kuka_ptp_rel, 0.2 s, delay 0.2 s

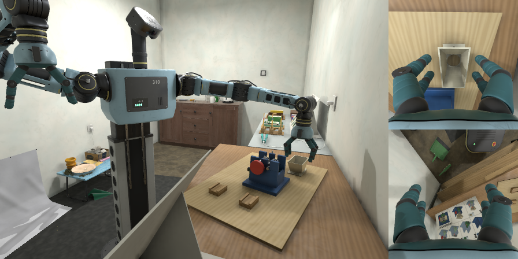R joints 26 108 5 115 -60 109 117, 330 -383 356, 0 0 -100, 0 100 0, 112, tips 19 -66 131, 19 66 131, -19 66 131, -19 -66 131. L joints 81 51 -86 47 -92 83 9, 568 488 78, 0 0 -100, 98 22 0, 78, tips 18 47 131, 19 -47 131, -19 -47 131, -19 47 131. Torso joints 682. Base. Camera 1002 -423 416, -77 59 -24, 61 79 0

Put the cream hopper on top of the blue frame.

L: PTP_REL {A1 -0.60, A2 -0.51, A3 0.02, A4 -0.97, A5 0.09, A6 -0.62, A7 -0.47}
L: GRIP(78.2)
